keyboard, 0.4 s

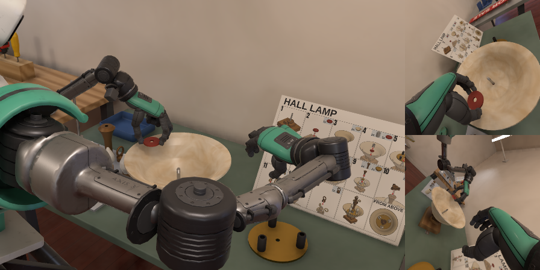R 138 510 827, -10 82 57, -62 -50 60, 50, tips 15 14 125, 21 79 125, 5 79 125, -13 80 121, -27 81 110. L -131 585 1059, -1 100 0, -100 -1 -7, 39, tips 15 -19 124, 24 -73 126, 6 -73 125, -10 -42 56, -22 -41 51. Base. Camera 1504, 1 47 88, 100 -1 0

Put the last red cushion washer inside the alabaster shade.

L> d63 f32 s35 x15
